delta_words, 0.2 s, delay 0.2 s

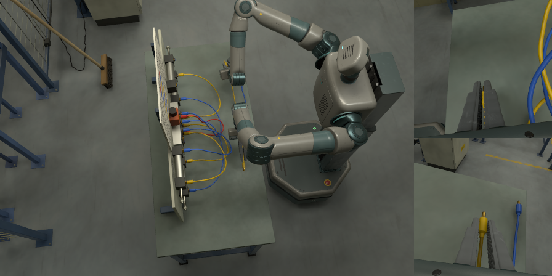R 42 1781 1169, -19 65 74, 97 0 26, 14. L 118 1778 612, 8 71 -70, -99 0 -11, 5. Base. Camera 2715, -4 93 38, 100 4 0

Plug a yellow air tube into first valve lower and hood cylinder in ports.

R right 0 close 14 L right 3 down 21 near 5 cw 3 open 19 B500500500
